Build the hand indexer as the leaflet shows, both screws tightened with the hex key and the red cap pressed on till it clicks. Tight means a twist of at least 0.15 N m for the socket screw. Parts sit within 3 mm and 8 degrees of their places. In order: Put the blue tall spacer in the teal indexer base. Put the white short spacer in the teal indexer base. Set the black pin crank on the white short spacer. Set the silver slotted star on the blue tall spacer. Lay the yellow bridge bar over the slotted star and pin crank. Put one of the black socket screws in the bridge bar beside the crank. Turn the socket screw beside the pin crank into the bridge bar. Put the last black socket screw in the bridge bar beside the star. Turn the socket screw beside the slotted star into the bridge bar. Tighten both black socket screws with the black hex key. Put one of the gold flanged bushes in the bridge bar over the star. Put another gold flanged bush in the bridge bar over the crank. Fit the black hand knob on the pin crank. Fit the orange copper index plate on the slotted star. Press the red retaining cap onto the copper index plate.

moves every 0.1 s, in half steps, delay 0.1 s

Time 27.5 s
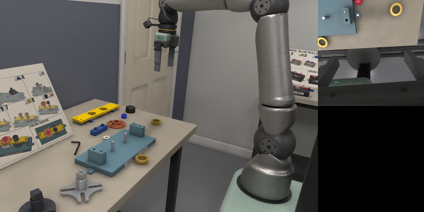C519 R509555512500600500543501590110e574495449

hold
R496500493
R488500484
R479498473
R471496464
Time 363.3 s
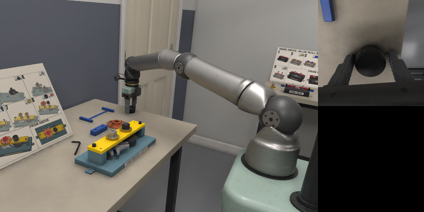C519 R474625575499600500538501593058e530550506

R500500500500500500460
R500500500500500500490
R500500500500500500490
R500500500500500500490
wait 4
R502490499
R504476495
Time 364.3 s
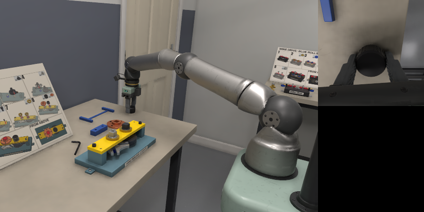C519 R474625575499600500538501593046e530550506

R505464492
R504458488
R505458478499502498500
R505460466
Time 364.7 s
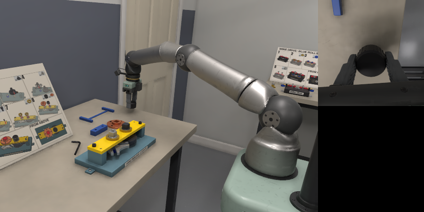C519 R475617573499600500538501592046e531542504

R504462460
R505462457
R506462459
R506464459500502500500
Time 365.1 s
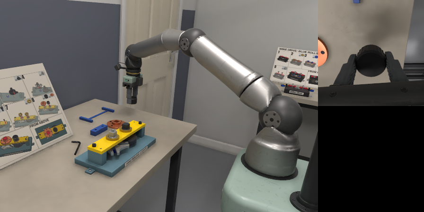C519 R476608564500600500539500592046e532528498

R503472451
R504480441500502500500
R507484438
R506484436499502498500
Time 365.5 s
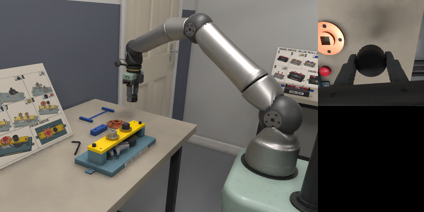C519 R477603554500600500540500592046e534515490

R504484437
R504486437500502500500
R507486438
R507486438498502501500
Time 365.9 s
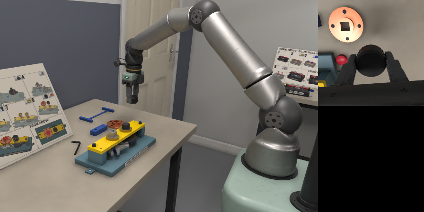C519 R478600538500600500541500591046e537505481

R505486439
R505486439499502498500
R502490433
R498496431500502500500
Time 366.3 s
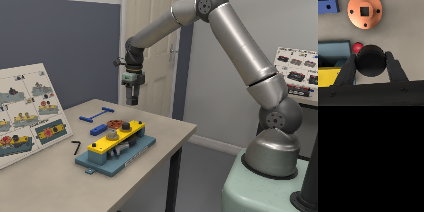C519 R479597524500600500543500590046e540497473

R496500428500502500500
R499500426500502500500
R500500427500502500500
R500498427
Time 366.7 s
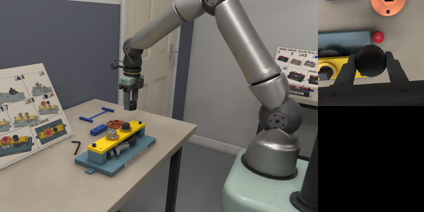C519 R479596508500600500544500590046e542491464

R497500425499502498500
R496500423
R497500425500502500500
R499502428498502501500
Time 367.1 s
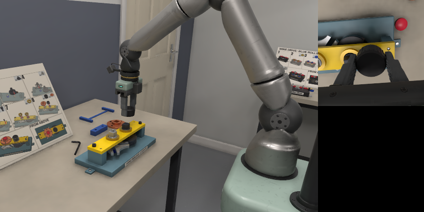C519 R478597493500600500545500589046e544488456

R497510448
R499516471
R500512488
R501504497500502500500
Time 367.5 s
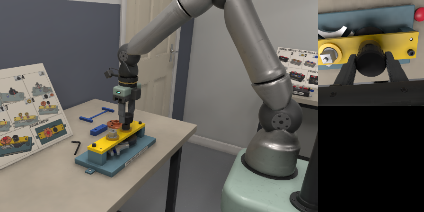C519 R478599481500600499546501589046e544486452

hold
hold
R498504501
R498508501500502500500
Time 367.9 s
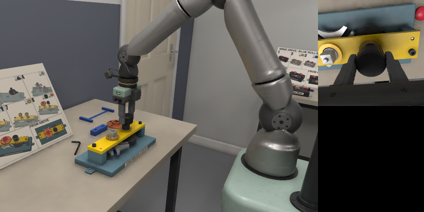C519 R478599481500600499547501588046e544486452

R498506501
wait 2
R500500500
R500502500
R501504497
R502504499
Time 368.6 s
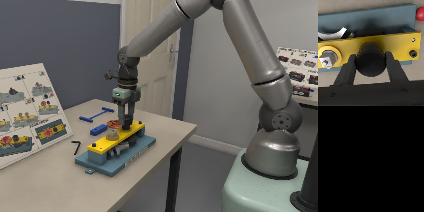C519 R477600481500600499548501588046e543487452

R500500500
hold
hold
hold
hold
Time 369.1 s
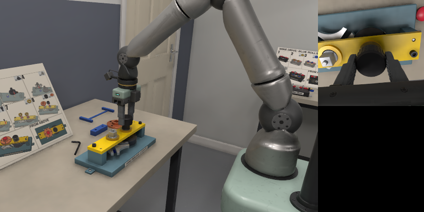C519 R477600481500600499548501588046e543487452

hold
hold
R502502499
hold
R502504499
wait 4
R502502499
hold
R502504499
hold
hold
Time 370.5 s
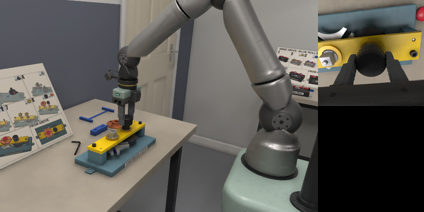C519 R477600481499600500548501588046e543487452

hold
R502502499
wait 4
R502504499
hold
hold
R503502498
hold
hold
R499504498
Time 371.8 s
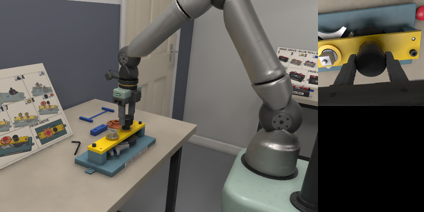C519 R478600481500600500548501588046e544487452

hold
R499502498
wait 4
R500502500500498500500
R500502500500494500500
R499502498500494500500
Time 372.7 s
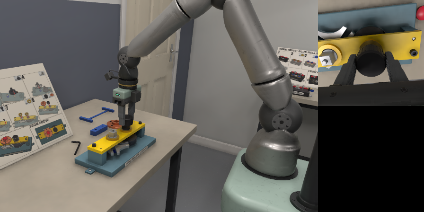C519 R478600481500600500547500588046e544487452

R499502498500494500500
R499502498500492500500
R500502500500492500500
R500502500500494500500
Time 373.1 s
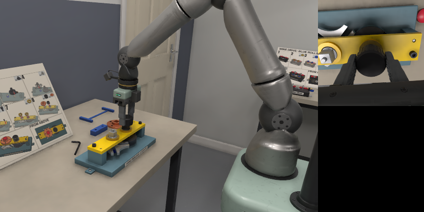C519 R478600481500600500542500591046e544487452

R500502500500494500500
R500502500500494500500
R499502498499494498500
R499502498499494498500
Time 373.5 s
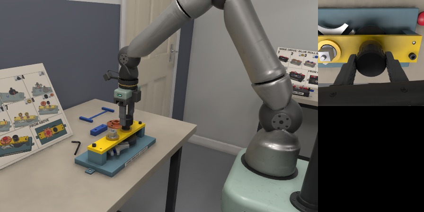C519 R478600481500600500538500593046e544486452

R498502501500494500500
R500502500498492501500
R500502500498494501500
R500502500500496500500
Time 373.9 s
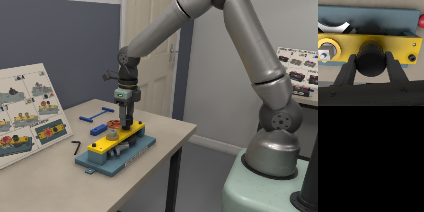C519 R478600481500600500533500594046e544487453

hold
hold
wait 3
R497502499
hold
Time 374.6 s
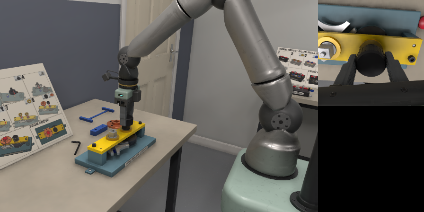C519 R478600481500600500531500595046e544487453

hold
R498500501
hold
R498502501
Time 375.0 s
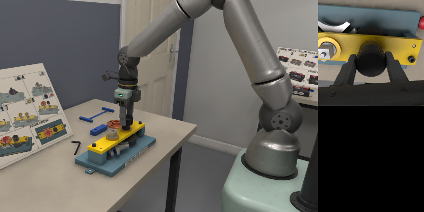C519 R478600481500600500531500595046e544487453

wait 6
R500502500500498500500
R500502500500494500500
R500502500500494500500
R500500500500494500500
